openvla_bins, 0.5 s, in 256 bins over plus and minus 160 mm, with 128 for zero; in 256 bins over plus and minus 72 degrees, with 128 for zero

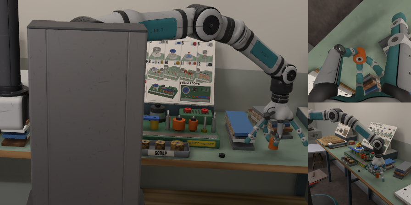R 433 136 1708, -5 95 31, 1 -31 95, 29, tips 0 -23 145, 103 -33 137, 13 18 146, -13 18 145, -103 -33 137. Base. Camera 646, 5 -95 -31

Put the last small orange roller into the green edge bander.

129 113 123 128 128 128 22 128 128 128 122 130 132 128 128 128 128 128 128 136 130 133 128 128 128
